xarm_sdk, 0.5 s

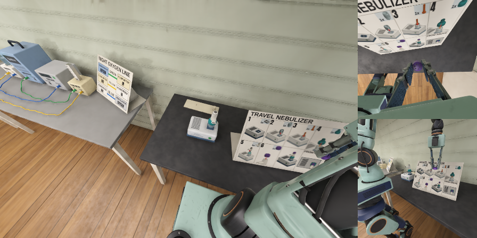R 345 -304 263, 0 -1 -100, 24 -97 1, 29. Base. Camera -9 159 708, 58 20 -79, 32 -95 0
arm.set_servo_cartesian([344.8, -304.0, 263.5, 179.6, 0.0, 14.1])
arm.set_gripper_position(179)
base.move(0.0, 0.0, 0.0)

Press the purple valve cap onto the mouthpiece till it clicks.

arm.set_servo_cartesian([354.9, -194.3, 303.6, 180.0, -0.1, 19.4])
arm.set_gripper_position(0)
base.move(0.0, 0.2, 0.0)
